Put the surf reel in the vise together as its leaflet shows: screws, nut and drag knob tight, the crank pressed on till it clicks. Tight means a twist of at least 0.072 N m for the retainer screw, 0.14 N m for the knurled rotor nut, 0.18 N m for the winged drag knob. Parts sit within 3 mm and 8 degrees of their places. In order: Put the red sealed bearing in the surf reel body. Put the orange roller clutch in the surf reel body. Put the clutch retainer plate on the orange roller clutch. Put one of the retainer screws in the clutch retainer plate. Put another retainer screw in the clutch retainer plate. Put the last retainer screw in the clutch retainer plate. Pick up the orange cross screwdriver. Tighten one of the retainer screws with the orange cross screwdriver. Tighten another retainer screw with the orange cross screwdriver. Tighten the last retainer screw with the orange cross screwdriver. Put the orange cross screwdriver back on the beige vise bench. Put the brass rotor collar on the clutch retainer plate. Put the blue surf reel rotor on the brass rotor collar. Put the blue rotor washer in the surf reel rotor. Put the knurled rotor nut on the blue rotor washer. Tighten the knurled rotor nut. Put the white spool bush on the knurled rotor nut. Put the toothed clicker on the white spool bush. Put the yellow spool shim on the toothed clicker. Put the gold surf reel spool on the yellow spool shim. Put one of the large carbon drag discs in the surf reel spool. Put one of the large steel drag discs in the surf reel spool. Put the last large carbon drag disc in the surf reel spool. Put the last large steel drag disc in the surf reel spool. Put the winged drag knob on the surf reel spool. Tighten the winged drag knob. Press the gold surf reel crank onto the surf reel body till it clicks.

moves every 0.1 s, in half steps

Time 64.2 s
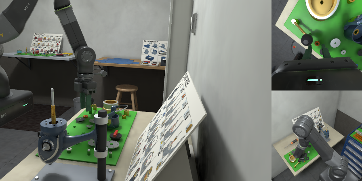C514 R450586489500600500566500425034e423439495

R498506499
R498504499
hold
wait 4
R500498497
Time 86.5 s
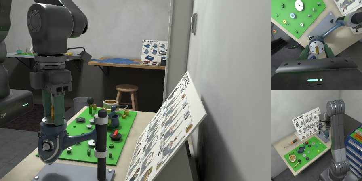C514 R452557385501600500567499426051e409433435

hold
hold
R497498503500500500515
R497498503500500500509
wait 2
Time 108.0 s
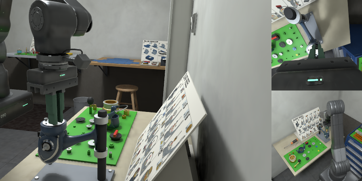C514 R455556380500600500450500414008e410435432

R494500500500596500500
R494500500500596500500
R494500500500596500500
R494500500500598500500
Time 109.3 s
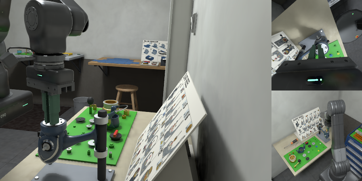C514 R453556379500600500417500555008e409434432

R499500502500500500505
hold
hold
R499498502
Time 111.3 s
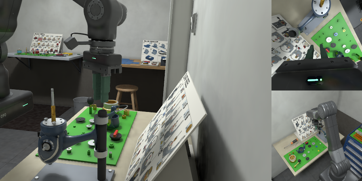C514 R480550404498600500430499571021e418435445

R546596547500512497500
R531604532501508498500
R514600515
R503588505
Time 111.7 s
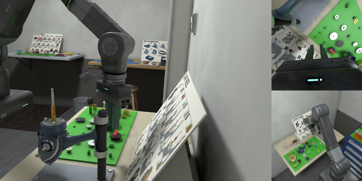C514 R486572410499600501434499575021e432446445

R496568502
R494552500498500499500
R496532499
R498518499
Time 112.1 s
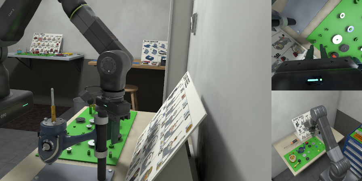C514 R486583410499600500434499575021e437452443

R500508500
R500504500
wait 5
R499498502
hold
hold
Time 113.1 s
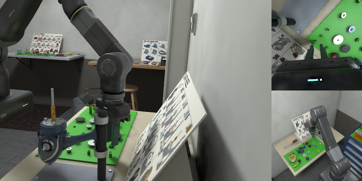C514 R486584410499600500434500575021e438453443

R501506498
R501516496
R501524496
R500524497
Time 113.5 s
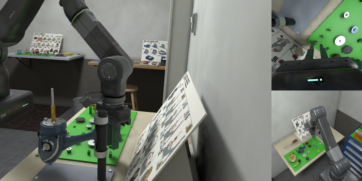C514 R486587409499600500433500575021e440455442

R498520499
R499514502
R500508500
R500504500
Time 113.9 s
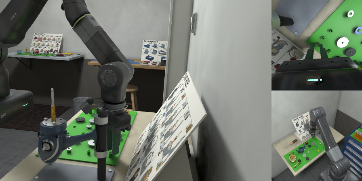C514 R487590409499600500433500575021e442458441

hold
hold
R499498502500500500486
hold
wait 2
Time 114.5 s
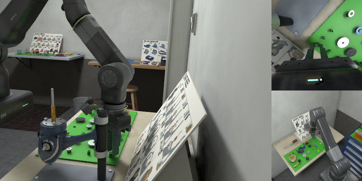C514 R487591409499600500433499575011e442458441

hold
hold
hold
R497498500500500500497
R497498500500500500504
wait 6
R500478500
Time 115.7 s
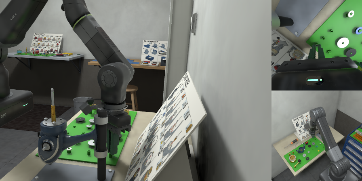C514 R487590409499600500434499575008e442458441

R498456499500498500500
R490430494500490500500
R478412489500480500500
R465396483500470500500
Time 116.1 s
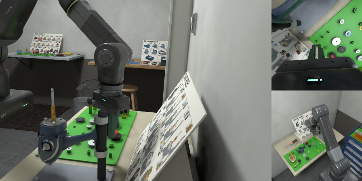C514 R484574407500600500426500567008e434449442

R454390477500464500500
R447392470500458500500
R445398466502452501500
R443398465500444503500
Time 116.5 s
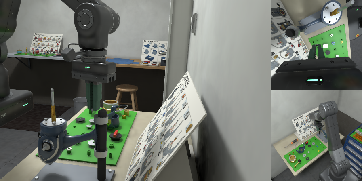C514 R473551400500600500408500539008e417435443

R442398463499438502500
R436398464500436500500
R434412467500440500500
R441466473499450502500
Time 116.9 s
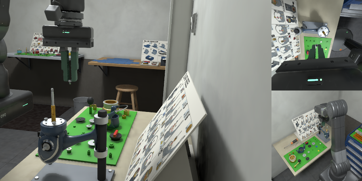C514 R459532392501600500400501494008e401426445

R454524480499460502500
R478568489500478503500
R493586499
R499580504
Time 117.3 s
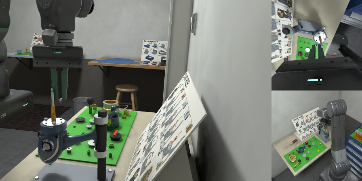C514 R455546390499600500402499480008e404428441

R496560502498500499500
R497536500
R498518499
R499506502
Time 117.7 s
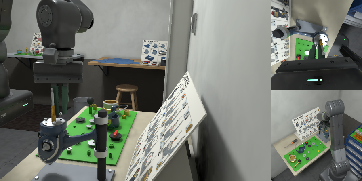C514 R455554390499600500402499480008e408431438

R499502502
R499500502
hold
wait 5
R497502503
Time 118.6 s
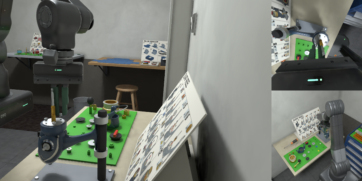C514 R455554390499600500402499480008e409431438

R498506506
R499508504
R500506503
R499506502
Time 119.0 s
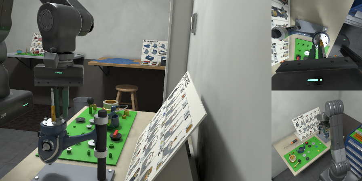C514 R455556390499600500402499480008e410432438

R499504502
hold
R499498502
hold
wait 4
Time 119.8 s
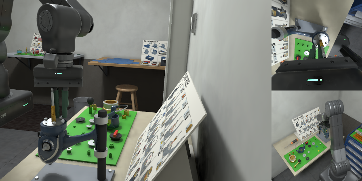C514 R455556390499600500402499480008e410432438

R502500501501540498500
R504500501500580497500
R503500500498596499500
R504500498500598500500
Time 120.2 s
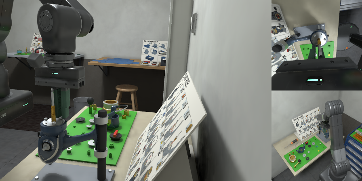C514 R455556390500600500404500527008e410432438

R501500498500598500500
R501500498500596500500
R501498498500596500500
R500498497500598500500
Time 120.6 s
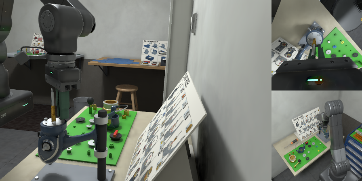C514 R456556390499600501447499585008e410433437

R498498496498598499500
R498498496497590500500
R497500497499556502500
R497500500500520500500
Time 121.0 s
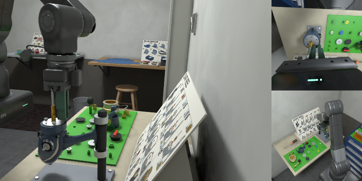C514 R456556389500600500502500600008e411433437

hold
hold
R496500502500500500515
R496500502500500500505
hold
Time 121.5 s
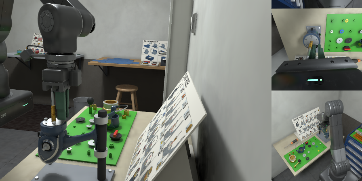C514 R456556389500600500506500600008e410433437

hold
hold
hold
R500484503
